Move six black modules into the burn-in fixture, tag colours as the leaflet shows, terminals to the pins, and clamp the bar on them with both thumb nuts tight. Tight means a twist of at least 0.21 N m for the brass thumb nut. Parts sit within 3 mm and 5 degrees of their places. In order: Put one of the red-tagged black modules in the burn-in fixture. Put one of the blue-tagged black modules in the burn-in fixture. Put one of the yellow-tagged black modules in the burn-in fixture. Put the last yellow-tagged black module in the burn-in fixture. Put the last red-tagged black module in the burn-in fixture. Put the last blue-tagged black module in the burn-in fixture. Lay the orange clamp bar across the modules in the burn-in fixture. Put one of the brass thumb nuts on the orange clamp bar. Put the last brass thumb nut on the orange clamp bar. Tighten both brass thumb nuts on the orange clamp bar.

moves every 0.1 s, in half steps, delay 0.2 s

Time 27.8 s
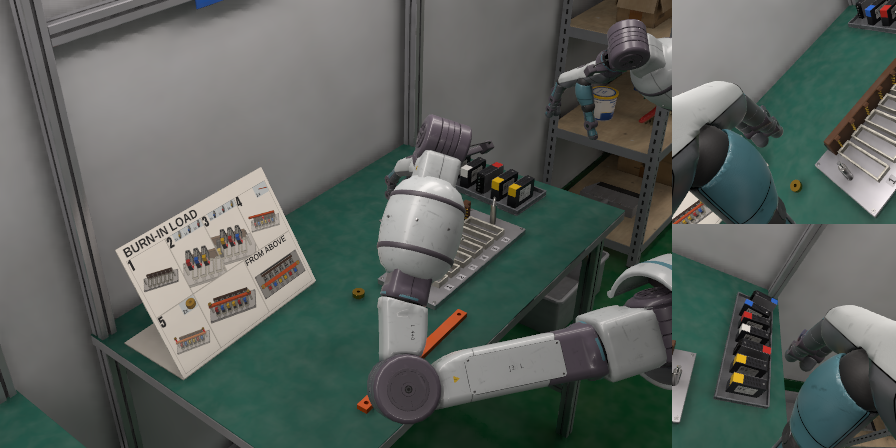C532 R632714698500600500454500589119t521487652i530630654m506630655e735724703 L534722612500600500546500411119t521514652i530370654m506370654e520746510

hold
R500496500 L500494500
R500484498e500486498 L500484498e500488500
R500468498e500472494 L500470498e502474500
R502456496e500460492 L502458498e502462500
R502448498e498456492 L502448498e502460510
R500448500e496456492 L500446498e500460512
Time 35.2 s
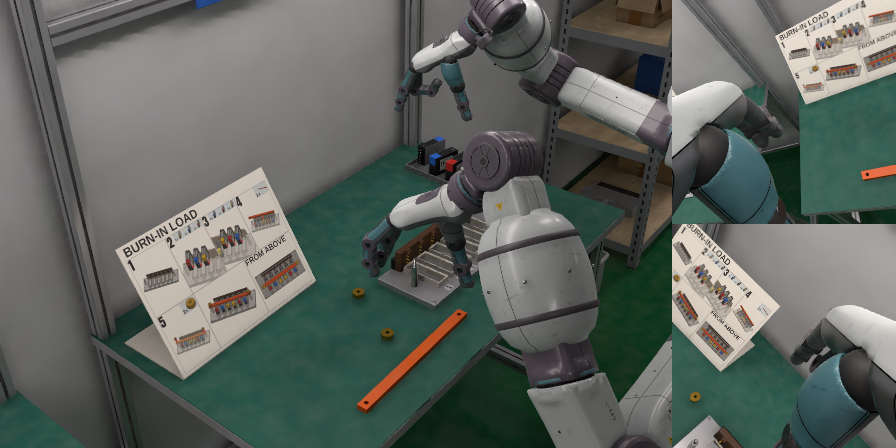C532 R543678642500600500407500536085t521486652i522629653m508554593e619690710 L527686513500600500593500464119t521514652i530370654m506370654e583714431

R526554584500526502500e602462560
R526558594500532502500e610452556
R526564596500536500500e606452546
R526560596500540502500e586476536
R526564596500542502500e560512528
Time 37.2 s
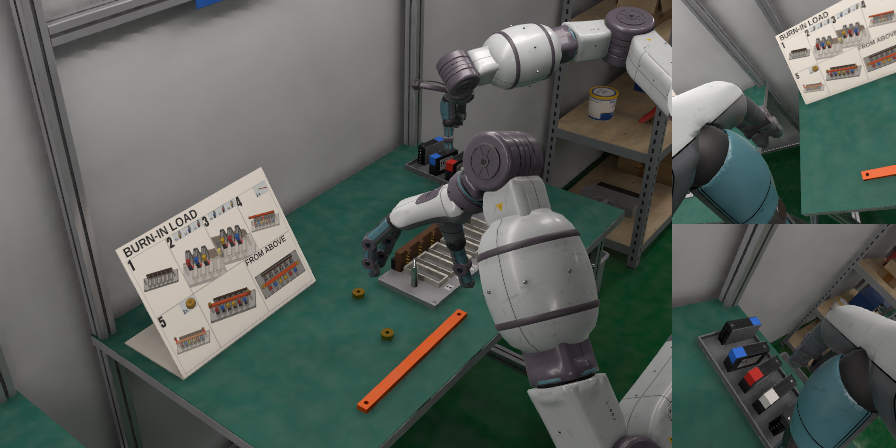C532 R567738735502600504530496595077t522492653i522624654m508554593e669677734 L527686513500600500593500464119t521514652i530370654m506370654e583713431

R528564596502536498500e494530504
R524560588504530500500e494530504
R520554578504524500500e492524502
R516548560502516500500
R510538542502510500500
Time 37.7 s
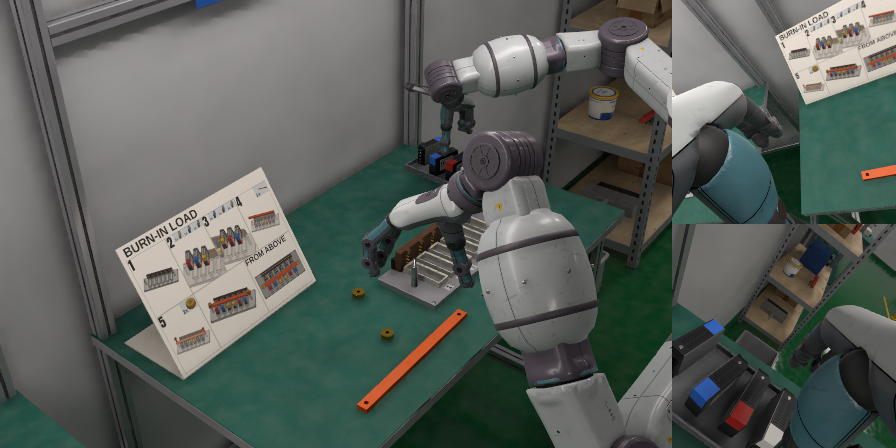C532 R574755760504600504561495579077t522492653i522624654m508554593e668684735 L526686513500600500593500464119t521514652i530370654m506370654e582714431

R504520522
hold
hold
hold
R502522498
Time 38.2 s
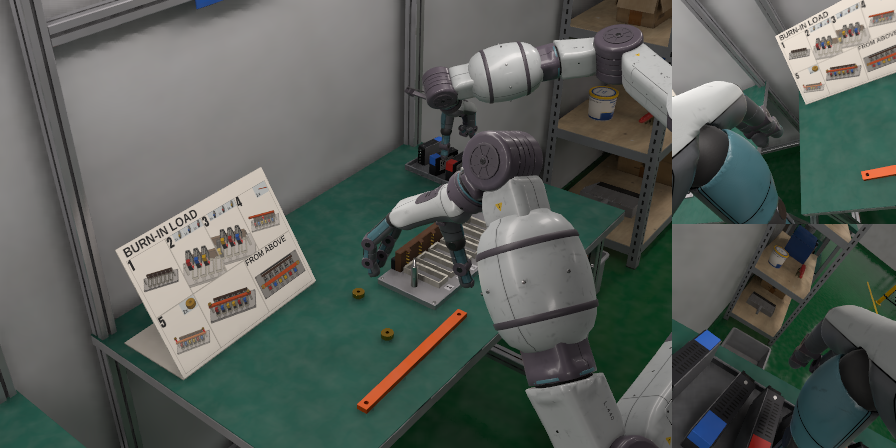C532 R576763770504600504568494573077t522492653i522624654m508554593e667688735 L527686513500600500593500464119t521514652i530370654m506370654e582714431

R504544498500498500500
R504554500
R500546500500498500500e498514500
R500538498e496510500
R500526498e496506500 Le504500496
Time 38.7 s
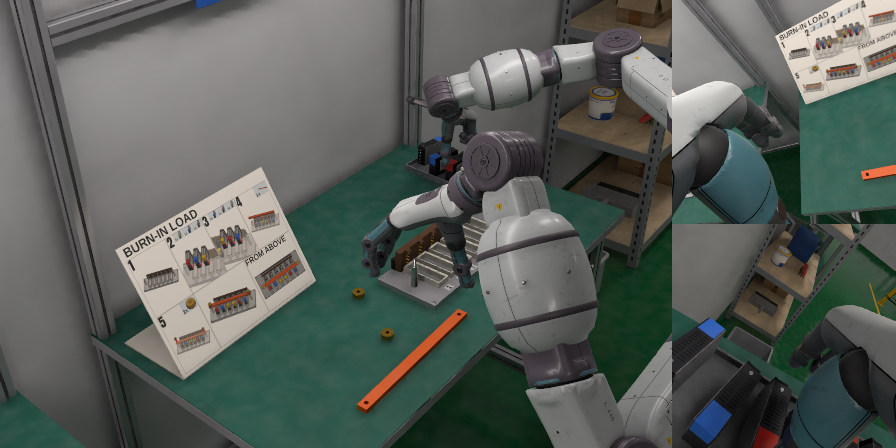C532 R577770769504600505567493574077t522492653i522624654m508554593e667691736 L527686513500600500593500464119t521514652i530370654m506370654e582714431

hold
R500502500
hold
Rt500503500i500498500
Rt500506500i500495500
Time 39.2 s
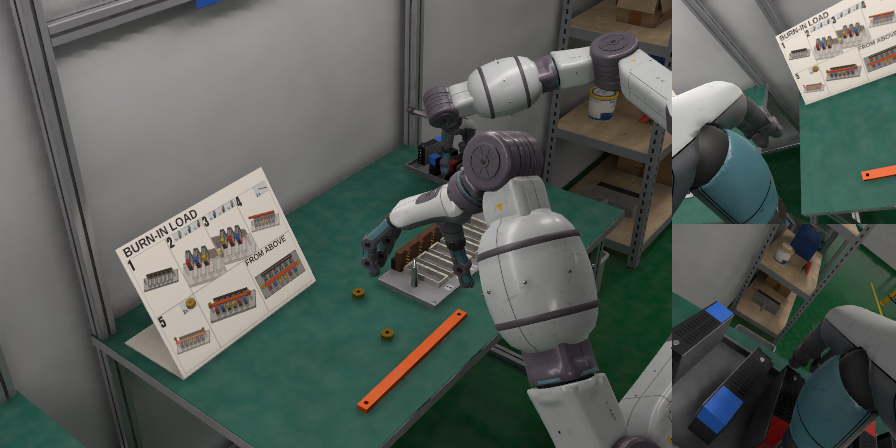C532 R577776769504600505567493574077t522492653i522624654m508554593e666693736 L527686513500600500593500464119t521514652i530370654m506370654e583714431

R500500500t500509500i500492500
Rt500510500i500491500
Rt500506500i500490500
Rt500506500i500496500
hold
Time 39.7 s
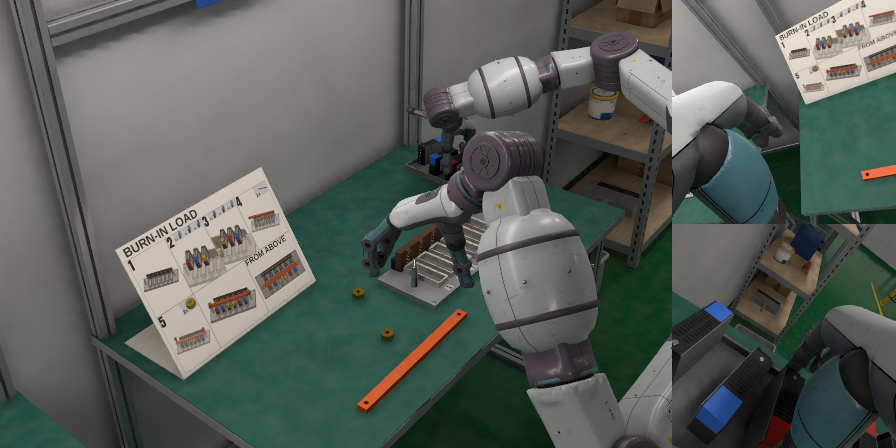C532 R577776769504600505567494574063t522501653i522615655m508554593e666693736 L527686513500600500593500464119t521514652i530370654m506370654e583714431

Rt500511501i500492501m500500497
Rt500517501i501484501m500499496
Rt500519500i501482500m500500496
Ri501481500m500500496
Rm501500496
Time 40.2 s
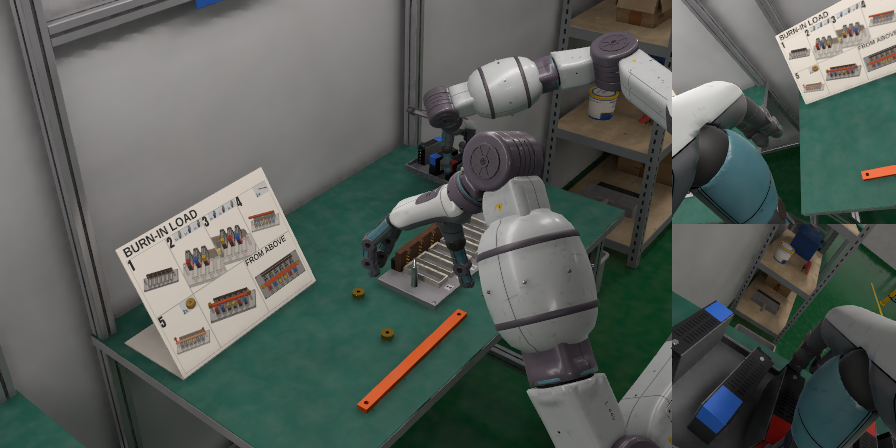C532 R577776769504600505567494574058t522505653i522612655m508554590e666693736 L527686513500600500593500464119t521514652i530370654m506370654e583714431

Rm501500496
R500500500t501519500m500500496
hold
Rm500500496
R500494500
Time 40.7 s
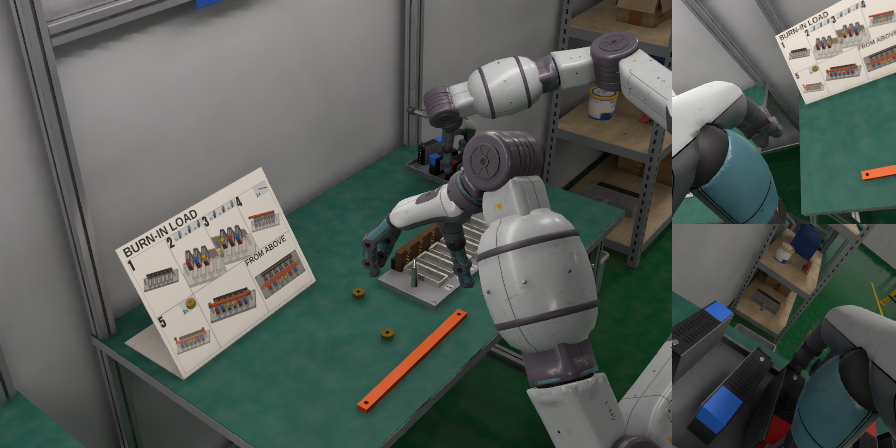C532 R577776769504600505567494574058t522505653i521612655m509554584e666693736 L527686513500600500593500464119t521514652i530370654m506370654e583714431

R500484500
R500466500m500501498
R500450500
R500436500e508472498
R500432500
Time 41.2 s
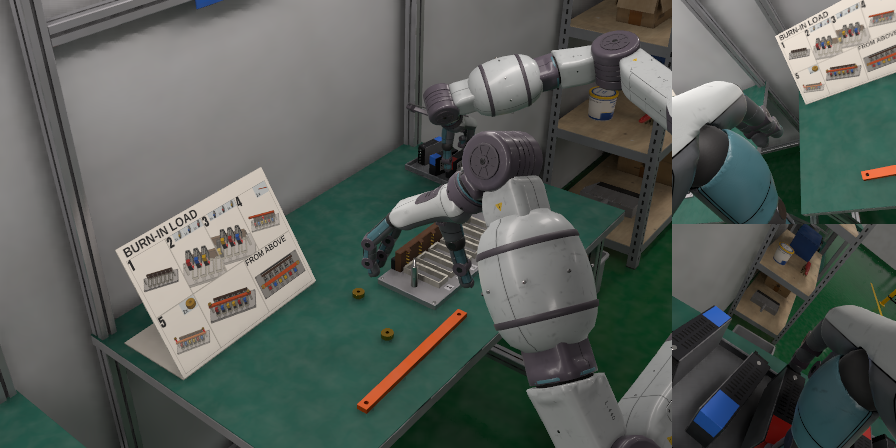C532 R577773769504600505567494574058t522505653i521611655m509554580e667692736 L526686513500600500593500464119t521514652i530370654m506370654e583714431

R500442500
R500460500
R500480500
R500492500
hold
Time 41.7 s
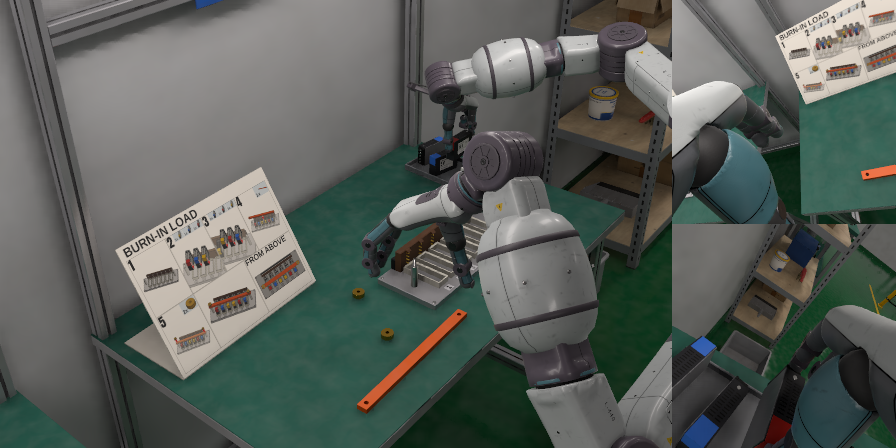C532 R577758769504600505567494574058t522505653i521611655m509555579e669686736 L527686512500600500593500464119t521514652i530370654m506370654e582714431

hold
R494496476500494500500
R486492448500488500500
R478484420502482500500e492484496
R472480402502476498500e490478494
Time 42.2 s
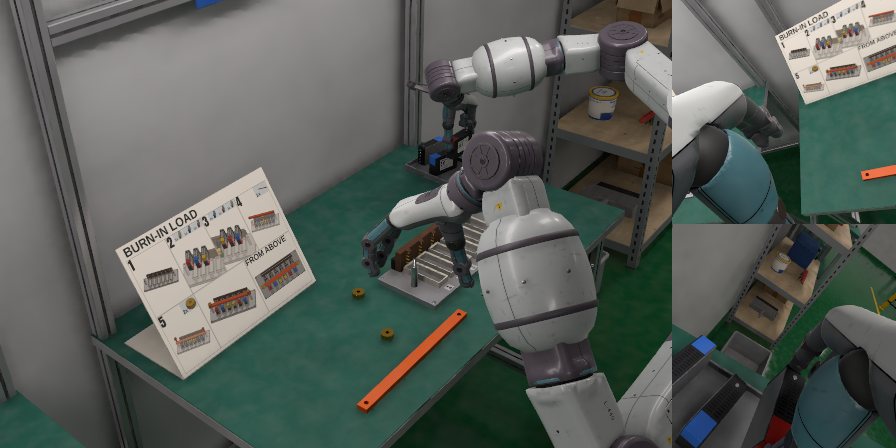C532 R576757766504600505565494576058t522505653i521611655m509555579e669686736 L527686513500600500593500464119t521514652i530370654m506370654e582714431

R471478388502468498500e486484494
R473480384502462498500e486486494
R473482386502458498500e484480492
R473480386502456498500e484480492
R473482386502454498500e480480490
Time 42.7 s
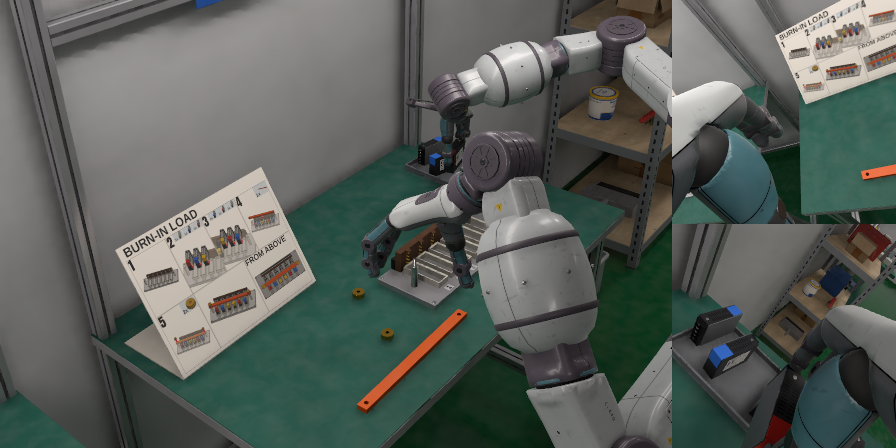C532 R569752739503600509542490590058t522505653i521611655m509555579e666682734 L526686512500600500593500464119t521514652i530370654m506370654e582714431

R471482386502452498500e478482490
R471486386502450498500e474482488
R473490388502450500500e474486488
R472498390502450502500t500519500m500501500e474488488
R473502388502450502500e470486486
